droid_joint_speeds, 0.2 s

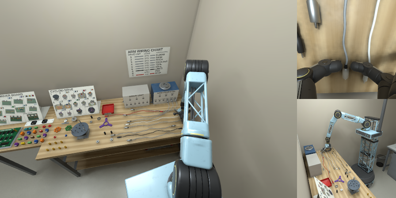R joints 29 68 -5 94 8 13 -28, 625 -383 6, 4 -9 -100, 99 -17 5, 17, tips 0 -22 158, 30 125 157, 0 19 160, -30 124 157. Torso joints 721. Base. Camera 17 177 1075, 67 -22 -71, -31 -95 0

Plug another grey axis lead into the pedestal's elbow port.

[0.00, 0.00, 0.00, 0.00, 0.00, 0.00, 0.00, 0.95, 0.000, 0.017, 0.000, 0.000, 0.000, 0.000, 0.000, -0.017, 0.000, 0.000, 0.000, 0.000, 0.000, 0.000, 0.000, 0.00]
